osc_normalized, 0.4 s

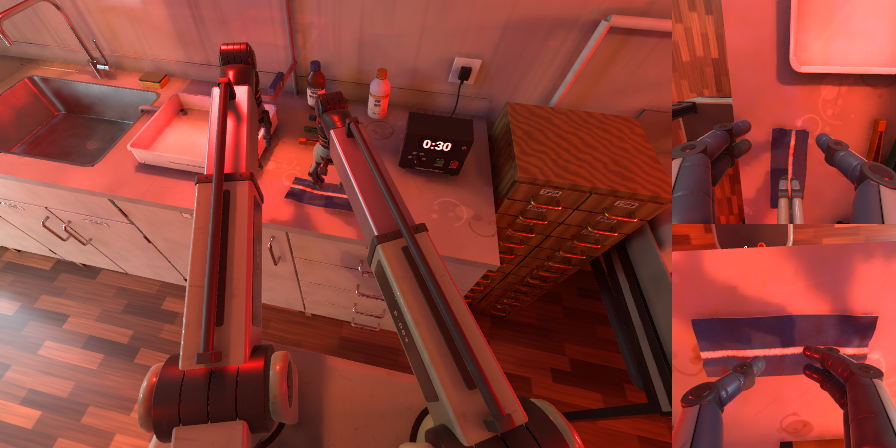R 611 157 961, -1 1 -100, -1 100 1, 41, tips 0 -29 145, 12 28 147, -12 28 147. L 598 341 1051, 0 0 -100, 100 -3 0, 70, tips 0 44 145, 12 -43 147, -12 -44 146. Camera 31 16 1615, 56 12 -82, 21 -98 0

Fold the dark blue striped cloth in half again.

[0.001, 0.004, -0.126, 0.000, 0.000, 0.000, 0.36, 0.000, 0.000, 0.000, 0.000, 0.000, 0.000, 0.000, 0.000, 0.000, 0.000, 0.000, 0.000, 0.000, 0.000, 0.000, -0.11, 0.000, 0.000, 0.000, 0.000, 0.000, 0.000, 0.000, 0.000, 0.000]
